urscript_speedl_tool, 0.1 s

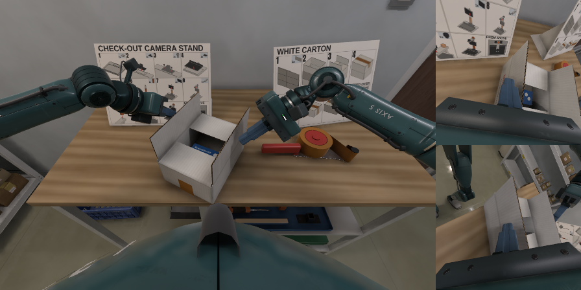R 68 331 319, -76 63 -16, -64 -70 31, 0. L -138 332 420, 46 71 52, 87 -26 -42, 0. Base. Head 0 48. Camera 1356, 0 74 67, 100 0 0

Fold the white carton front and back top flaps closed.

speedl(in_tool([-0.008, 0.020, 0.024, -0.09, 0.03, 0.00]), a=5) # right
rq_move(253) # right
speedl(in_tool([-0.004, 0.040, -0.002, 0.00, 0.00, 0.00]), a=5) # left
rq_move(252) # left
set_base([0.000, 0.000, 0.00])
set_head([0.00, 0.00])
